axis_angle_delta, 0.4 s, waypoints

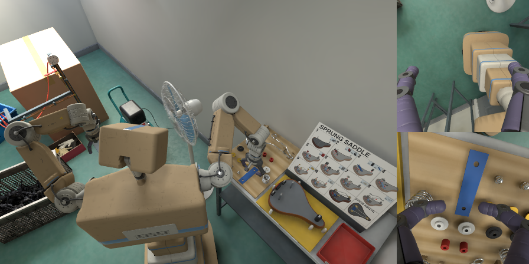R 198 -490 67, 0 0 -100, 73 69 0, 42, tips 0 -31 130, 0 28 131. L 331 239 264, 0 0 -100, 0 -100 0, 126, tips 0 75 146, 0 -74 147. Base. Camera -414 -197 1203, 63 -3 -77, -13 -99 -7

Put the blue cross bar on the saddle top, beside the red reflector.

right position: 0.6 1.1 -3.0; rotation: 0.01 0.02 -1.00 11.4; gripper: 4.3; thumb: 0.0 0.0 0.0; index: 0.0 0.0 0.0
left position: 0.0 0.0 0.0
base: 0.0 0.0 0.0
